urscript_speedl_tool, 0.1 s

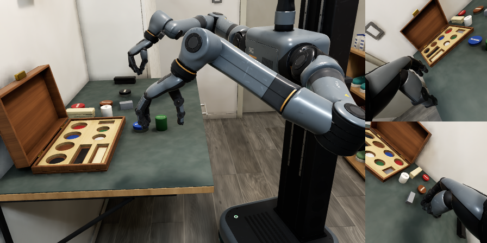R -196 343 1285, 0 100 0, -100 0 -9, 0, tips 15 44 122, 24 50 124, 6 50 124, -13 51 121. L -65 333 752, 1 100 0, 100 -1 -9, 72, tips 17 -2 124, 28 -91 125, 6 -91 125, -17 -91 121. Base. Camera 1296, -2 41 91, 100 4 0

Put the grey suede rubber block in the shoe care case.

speedl(in_tool([0.000, 0.000, 0.000, 0.00, 0.00, 0.00]), a=5) # right
rq_move(255) # right
set_thumb([0.000, 0.000, 0.000]) # right
set_index([0.000, 0.000, 0.000]) # right
set_middle([0.000, 0.000, 0.000]) # right
set_ring([0.000, 0.000, 0.000]) # right
speedl(in_tool([0.000, 0.000, 0.000, 0.00, 0.00, 0.00]), a=5) # left
rq_move(64) # left
set_thumb([0.000, 0.000, 0.000]) # left
set_index([0.000, 0.000, 0.000]) # left
set_middle([0.000, 0.000, 0.000]) # left
set_ring([0.000, 0.000, 0.000]) # left
set_base([0.201, -0.001, -0.15])
